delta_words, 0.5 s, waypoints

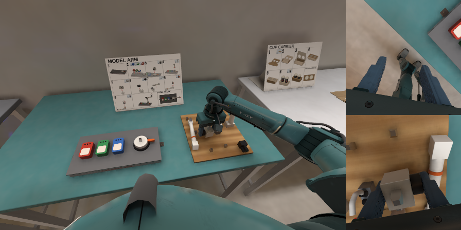R 157 501 386, -1 100 1, -97 0 -25, 53. L -461 305 125, 0 100 0, 75 0 66, 55. Base. Head -10 45. Camera 553, 0 71 71, 100 0 0

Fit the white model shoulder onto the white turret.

R left 129 up 29 near 23 ccw 37 close 3 L right 0 tipaway 0 B500500500
